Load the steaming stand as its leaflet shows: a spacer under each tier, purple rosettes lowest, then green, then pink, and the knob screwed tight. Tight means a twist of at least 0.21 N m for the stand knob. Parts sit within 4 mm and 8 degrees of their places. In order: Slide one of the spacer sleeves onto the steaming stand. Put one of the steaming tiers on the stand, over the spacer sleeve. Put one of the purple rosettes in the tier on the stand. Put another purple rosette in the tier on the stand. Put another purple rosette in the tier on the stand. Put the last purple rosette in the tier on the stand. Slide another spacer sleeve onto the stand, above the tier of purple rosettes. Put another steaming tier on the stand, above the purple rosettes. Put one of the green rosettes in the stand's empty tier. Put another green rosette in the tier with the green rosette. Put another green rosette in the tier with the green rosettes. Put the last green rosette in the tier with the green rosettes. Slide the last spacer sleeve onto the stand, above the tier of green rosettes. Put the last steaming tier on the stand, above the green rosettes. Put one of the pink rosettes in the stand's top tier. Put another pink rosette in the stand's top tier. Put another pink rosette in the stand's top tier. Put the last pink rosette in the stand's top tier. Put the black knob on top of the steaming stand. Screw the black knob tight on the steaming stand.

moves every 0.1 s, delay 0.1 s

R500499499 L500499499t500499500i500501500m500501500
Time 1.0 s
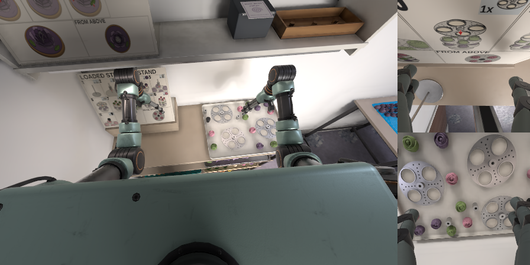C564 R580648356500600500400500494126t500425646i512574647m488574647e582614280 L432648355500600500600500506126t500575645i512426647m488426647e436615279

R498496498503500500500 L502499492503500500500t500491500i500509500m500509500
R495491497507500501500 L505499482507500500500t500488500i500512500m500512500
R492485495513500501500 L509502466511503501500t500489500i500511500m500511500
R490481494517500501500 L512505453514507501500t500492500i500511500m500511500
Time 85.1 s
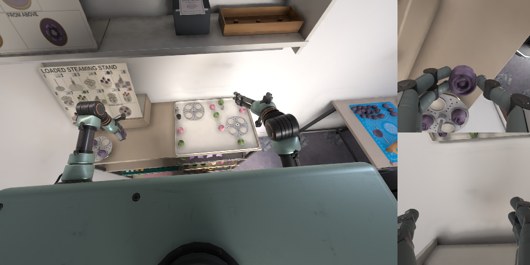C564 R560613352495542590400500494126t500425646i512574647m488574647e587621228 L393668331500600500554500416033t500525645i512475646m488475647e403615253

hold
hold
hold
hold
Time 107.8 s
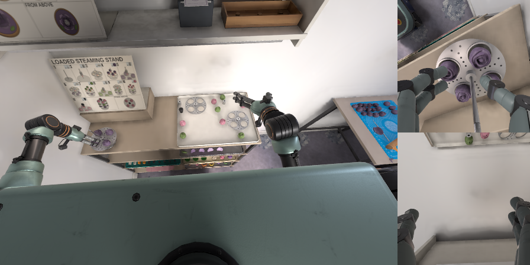C564 R559613352494542590400500494126t500425646i512574647m488574647e585621230 L355671325505599514408499540046t500532645i512469647m488469647e378598242

L546493496499481499500
L547493495500482499500
L540493495500484499500
L531494496499487499500
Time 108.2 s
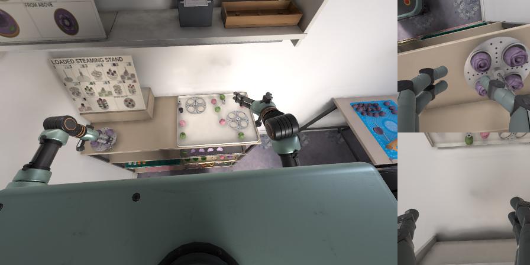C564 R559614352494542590400500494126t500425646i512574647m488574647e585621230 L373668323501599514401499515046t500532645i512469647m488469647e380601235

L520495497499492499500
L509498499500496500500
hold
L500499499
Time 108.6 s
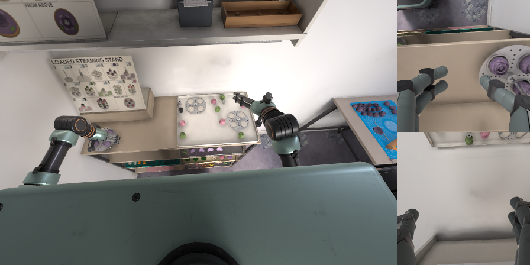C564 R559614352494542590400500494126t500425646i512574647m488574647e585621230 L380667322500599514400499504046t500532645i512469647m488469647e382603235

hold
hold
hold
hold
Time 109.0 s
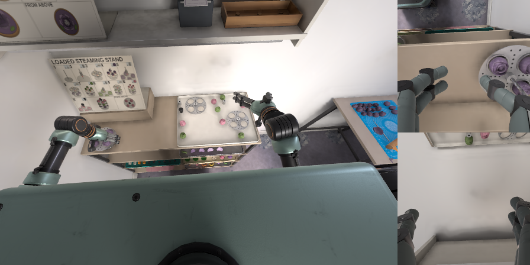C564 R559614352494542590400500494126t500425646i512574647m488574647e585621230 L380667322500599514400500504046t500532645i512469647m488469647e382602235

B501498494
B503494484
B506488472
B509483460
B511479449
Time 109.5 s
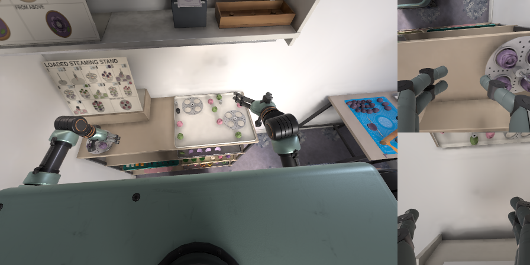C564 R560613353495542591400500494126t500425646i512574647m488574647e588621230 L380667323501599514400500504046t500532645i512469647m488469647e384603239

B512476440
B514472432
B515469425
B516467420
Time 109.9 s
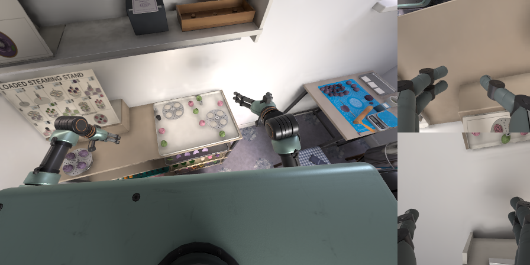C564 R559614352494542590400500494126t500425646i512574647m488574647e585621230 L380667322500599514400500504046t500532645i512469647m488469647e382603235

B516466417
B516466417
B516465416
B515467420
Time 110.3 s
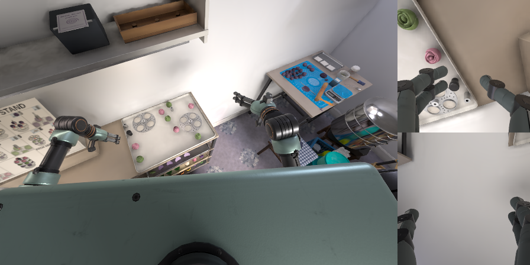C564 R559614352494542590400500494126t500425646i512574647m488574647e587621228 L380667322500599514400500504046t500532645i512469647m488469647e384602239

B515468423
B513472432
B512475437
B511479447
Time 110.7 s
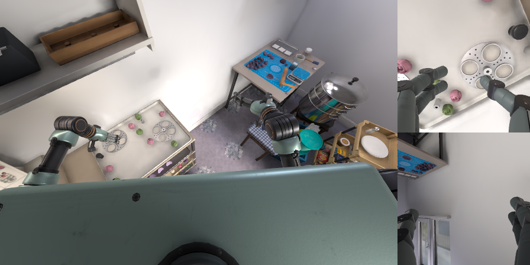C564 R559614352494542590400500494126t500425646i512574647m488574647e586621228 L380667322500599514400499504046t500532645i512469647m488469647e382602237

B509483457
B507487468
L499500499 B504492480
hold
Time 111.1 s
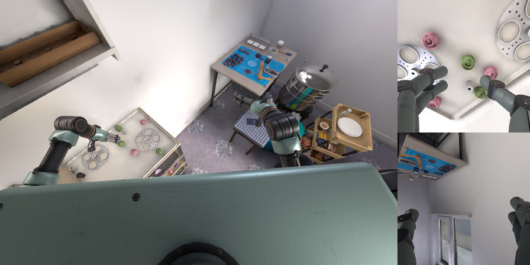C564 R559614352494542590400500494126t500425646i512574647m488574647e585621229 L379667322500599514400499504046t500532645i512469647m488469647e381602234

hold
hold
hold
hold
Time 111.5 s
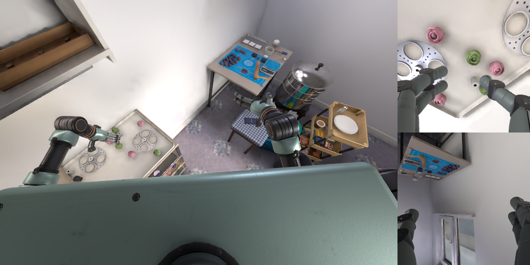C564 R559613352494542590400500494126t500425646i512574647m488574647e585621230 L380667322500599514400500504046t500532645i512469647m488469647e382602235

hold
hold
hold
hold
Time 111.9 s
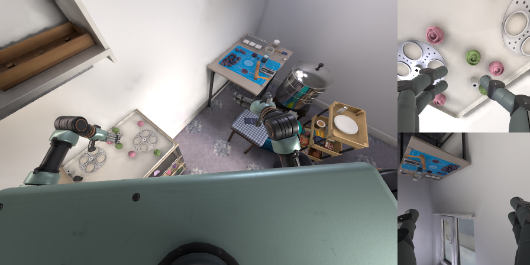C564 R559614352494542590400500494126t500425646i512574647m488574647e585621230 L380667322500599514400500504046t500532645i512469647m488469647e381603235

L500500500i500501500m500501500
L498504506500497500500t500499500i500502500
L495509514500493500500t500495499i500504499m500504499
L492515523500489500500t500499500i500501500m500501500
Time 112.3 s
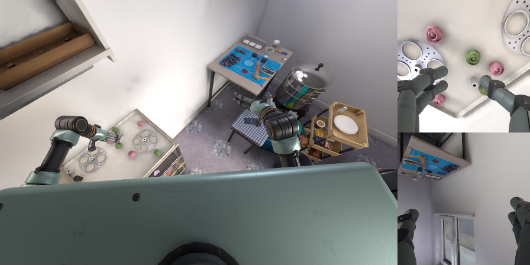C564 R559613352494542590400500494126t500425646i512574647m488574647e585621230 L379668323500599514400500503045t500532645i512470647m488469647e383604236

L490519528500486500500t500495499i500504499m500504499
L490521531499485500500t500499500i500501500m500502500
L489522531499485500500t500497500i500503500m500503500
L490524529500486501500t500501501i500499501m500499501
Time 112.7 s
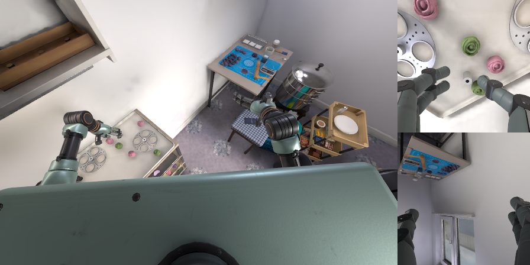C564 R559614352494542590400500494126t500425646i512574647m488574647e585621230 L375677336498599512402501482038t500528645i512473646m488473646e394611254

L491524525500487501500t500497500i500503500m500502500
L495525516500491501500t500501500i500499500m500499500
L498524507t500501500m500501500
L500522500i500499500m500499500
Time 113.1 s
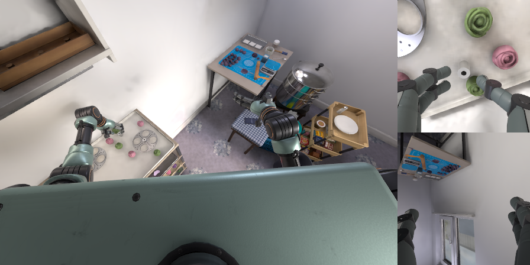C564 R559614352494542590400500494126t500425646i512574647m488574647e585621230 L372686345496599511405500468036t500527645i512474647m488474646e400611265

L499516499
L500508499
L500502499
hold
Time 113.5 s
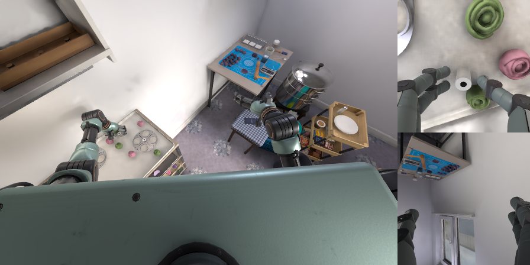C564 R559614352494542590400500494126t500425646i512574647m488574647e585621230 L372693345496599511405500468038t500528645i512473647m488473646e402611268

hold
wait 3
L499499499
hold
hold
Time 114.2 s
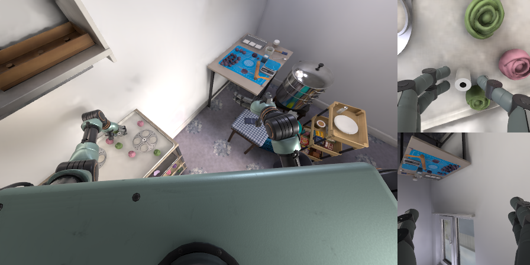C564 R559614352494542590400500494126t500425646i512574647m488574647e585621230 L371694345496599511405500468038t500528645i512473647m488473646e402611268

hold
Lt500497500i500504500m500504500
Lt500489500i500512500m500512500
Lt500489500i500512500
Li500507500m500507500
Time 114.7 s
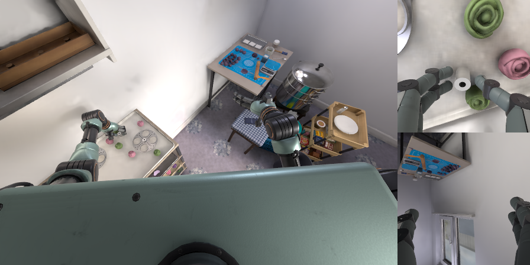C564 R559614352494542590400500494126t500425646i512574647m488574647e585621230 L371693345496599511405500468021t500520645i512482647m488481647e402611268

Lt500496499i500504499m500504499
Lt500490496i500508497m500508497
Lt500486495i500512496m500511496
Lt500490497i500509497m500508498
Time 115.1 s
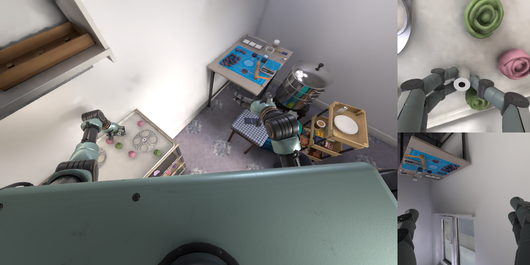C564 R559614352494542590400500494126t500425646i512574647m488574647e585621230 L371694345496599511405500468012t500515644i512485646m488487645e402611268

L501496499t500491497i500510497
L501486499t500491496m500506498
L500474498501499500500t500489496i500511496m500507498
L500463493500497500500
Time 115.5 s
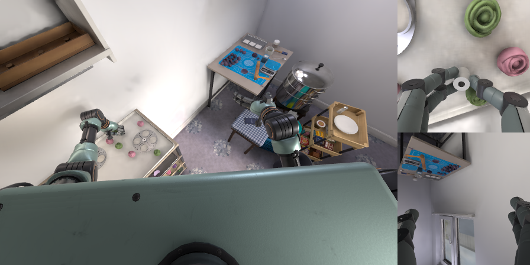C564 R559614352494542590400500494126t500425646i512574647m488574647e585621230 L371688345495599512406500467011t500515644i512485646m488487646e400611265

L501456486500495499500i500512495m500508497
L500451478500492500500t500487494i500513495m500509496
L500450471500490500500t500486494i500514495m500510496
L500450469500489499500i500513495
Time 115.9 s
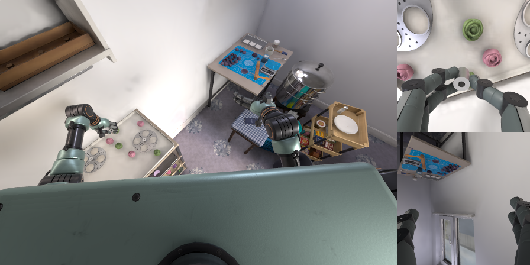C564 R559614352494542590400500494126t500425646i512574647m488574647e585621230 L371672339494599512409499459011t500514644i512485646m488488646e394610256

L500451469500488499500t500487494m500509497
L500461474499490499500
L501471481499493499500
L501484490
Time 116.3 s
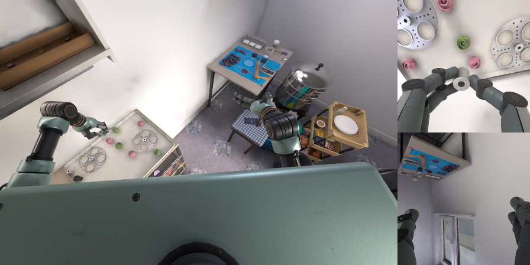C564 R559613352494542590400500494126t500425646i512574647m488574647e585621230 L371654327493599511416500446011t500514644i512485646m488488646e378598242

hold
L501499499500499500500
hold
L500498499500500500500
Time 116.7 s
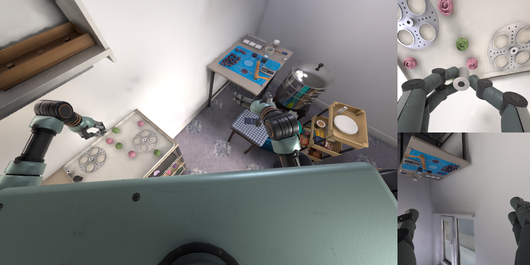C564 R559614352494542590400500494126t500425646i512574647m488574647e585621230 L371652326493599510417500444011t500514644i512485646m488488646e377597241

L500498499
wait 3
L501499499t500488495m500508497
hold
hold
B499501503
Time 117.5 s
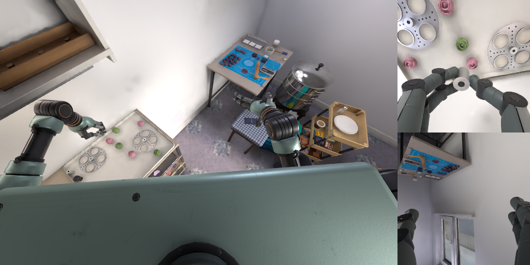C564 R559614352494542590400500494126t500425646i512574647m488574647e585621230 L371652327493599510417500445011t500514644i512485646m488488646e377597241

B497505510
L501499498 B494511521
B491517534
L497500497 B488523546
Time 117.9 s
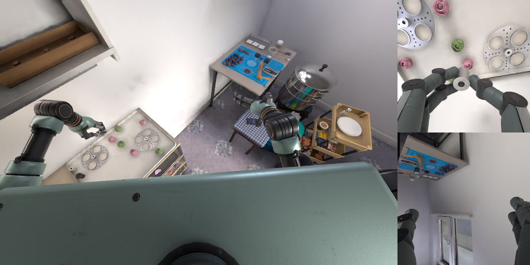C564 R559614352494542590400500494126t500425646i512574647m488574647e582621230 L370652326493599510417499445011t500514644i512485646m488488646e374596237

B485528556
B482532564
B479534571
B478536576
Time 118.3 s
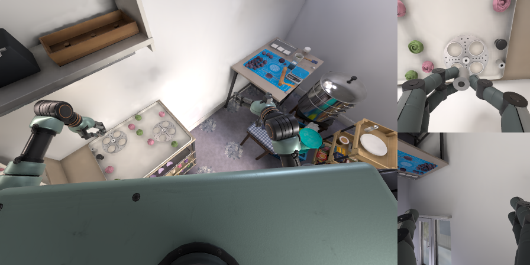C564 R559614352494542590400500494126t500425646i512574647m488574647e583621230 L371652326493599510417500445011t500514644i512485646m488488646e374596236

B477539581
B476540583
B475540584
B476539581
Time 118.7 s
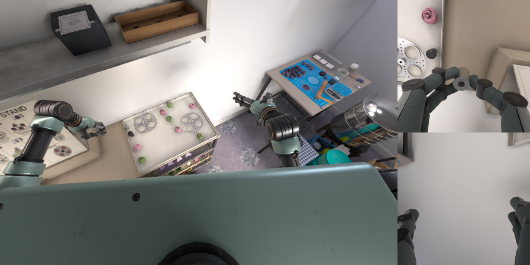C564 R559614352494542590400500494126t500425646i512574647m488574647e582621231 L371652326493599510417500445011t500514644i512485646m488488646e374596235

B478537577
B480534571
B482532566
B485527555
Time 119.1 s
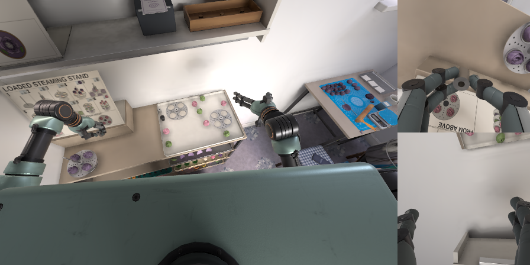C564 R560613352495542590400500494126t500425646i512574647m488574647e584621231 L372653326493599510417500445011t500514644i512485646m488488646e376597237

B487522546
B490517536
B494512525
B497506512
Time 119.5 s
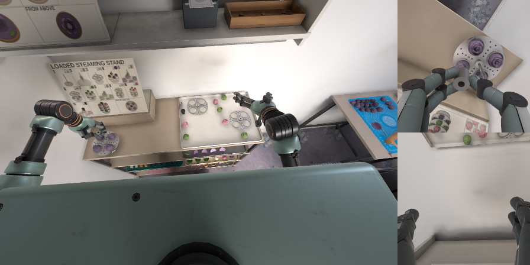C564 R560613353495542590400500494126t500425646i512574647m488574647e586621231 L372652327493599510417500445011t500514644i512485646m488488646e377597241

hold
hold
hold
hold
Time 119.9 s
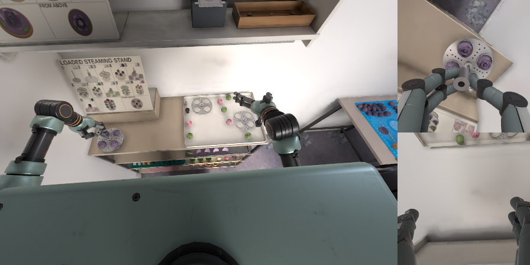C564 R559614352494542590400500494126t500425646i512574647m488574647e585621230 L371652327493599510417500445011t500514644i512485646m488488646e377597241

hold
hold
hold
hold
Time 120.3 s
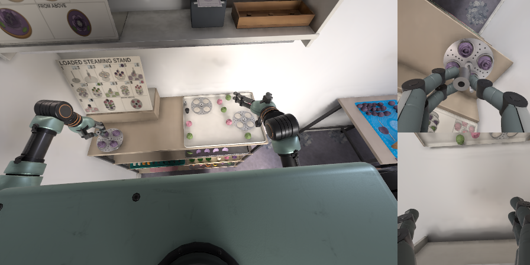C564 R559613352494542590400500494126t500425646i512574647m488574647e585621230 L371652326493599510417500445011t500514644i512485646m488488646e377597241

hold
L496495503
L490492507
L484488511
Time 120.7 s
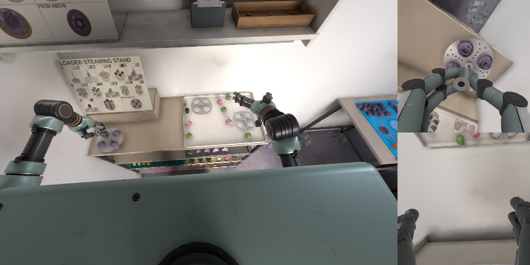C564 R559614352494542590400500494126t500425646i512574647m488574647e585621230 L370652327493599510417500445011t500514644i512485646m488488646e376597241

L482486514
L484487512
L489490509
L495495503
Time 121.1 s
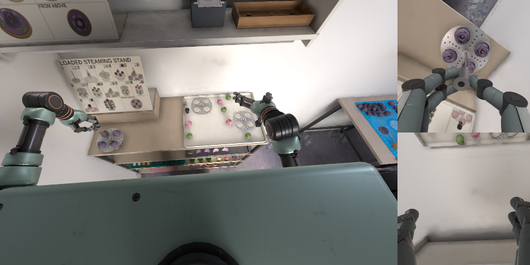C564 R559614352494542590400500494126t500425646i512574647m488574647e585621230 L363647333493599510417500445011t500514644i512485646m488488646e377596248

hold
hold
L501498499
L500500499
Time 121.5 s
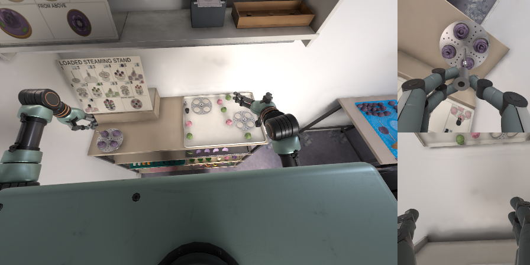C564 R559614352494542590400500494126t500425646i512574647m488574647e585621230 L362646333493599510417500445011t500514644i512485646m488488646e377596249

L498507499499501497500
L496515498498501495500
L497516499499500495500
L498512499
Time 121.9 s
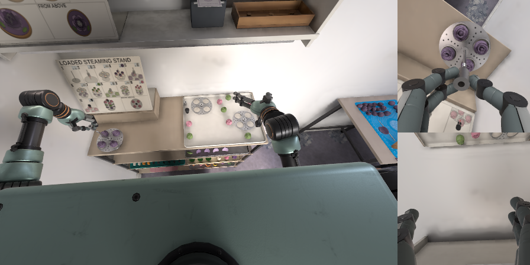C564 R559614352494542590400500494126t500425646i512574647m488574647e585621230 L361649333497600509416502445011t500514644i512485646m488488646e378596250

L500506499
L501501498500500500500
hold
hold
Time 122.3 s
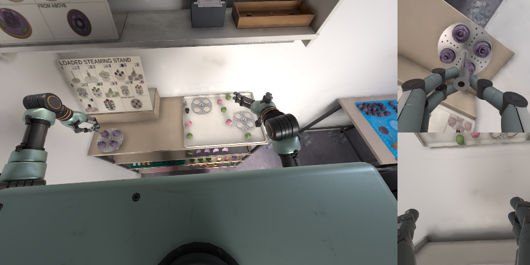C564 R559614352494542590400500494126t500425646i512574647m488574647e585621230 L361653333499600508416504445011t500514644i512485646m488488646e379597251

hold
hold
L500501499
L500503499
L501505499
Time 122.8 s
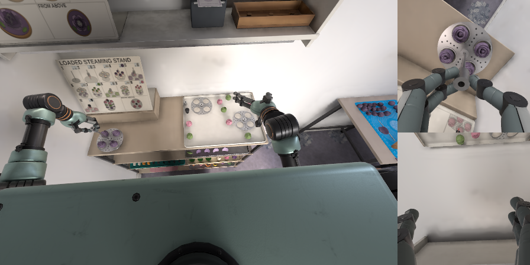C564 R559614352494542590400500494126t500425646i512574647m488574647e585621230 L360654333499600508417504445011t500514644i512485646m488488646e379598251

L501505499
hold
hold
hold
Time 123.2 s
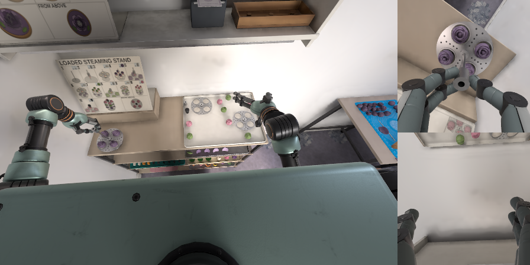C564 R559614352494542590400500494126t500425646i512574647m488574647e585621230 L360656333499600508417504445011t500514644i512485646m488488646e380598251

L501508499
L501518499
L501525499
L500527499
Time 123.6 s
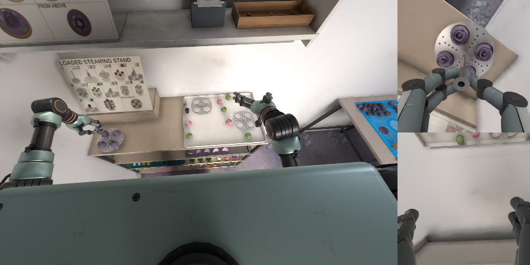C564 R559614352494542590400500494126t500425646i512574647m488574647e585621230 L360662333499600508417504445011t500514644i512485646m488488646e382601252

L501528499
L501527499t500489496
L501527499
L501525499
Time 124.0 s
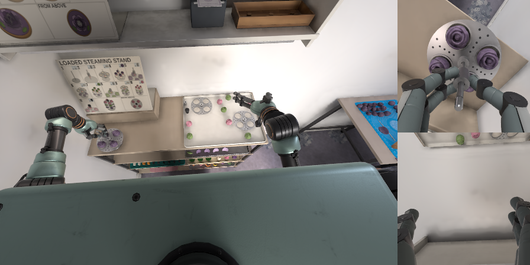C564 R559614352494542590400500494126t500425646i512574647m488574647e585621230 L360674333499600508416504445011t500515645i512486646m488488646e387605254

L500519499
L500513499
L501506499t500489496i500512495
Lt500490496m500507497
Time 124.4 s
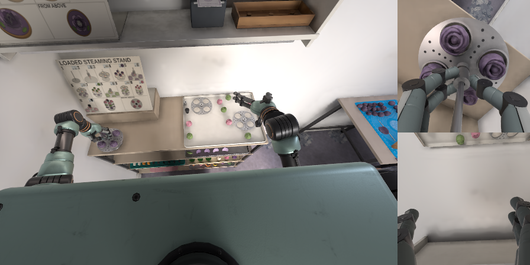C564 R559614352494542590400500494126t500425646i512574647m488574647e585621230 L360681333499600508417504445011t500515645i512486646m488488646e389607256

hold
Li500511496
Lt500493497i500508497m500505498
Lt500497499i500503499m500502499
Lt500501500i500499500m500499500
L500499499t500502500i500498500m500498500
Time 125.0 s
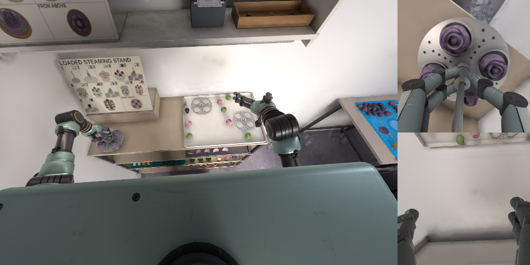C564 R559614352494542590400500494126t500425646i512574647m488574647e585621230 L360681333499600508416504445013t500516645i512485646m488487646e389607256

Lt500503500i500497500m500497500
Lt500504500i500496500m500496500
Lt500505500i500494500m500492500
Lt500504500m500493501
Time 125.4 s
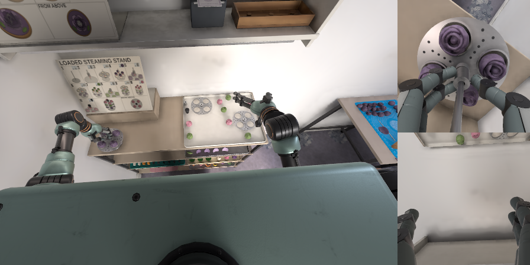C564 R559614352494542590400500494126t500425646i512574647m488574647e585621230 L360681333499600508417504445022t500520645i512480647m488483646e389607256

Lt500503500i500497500
hold
L501497499
L501487499
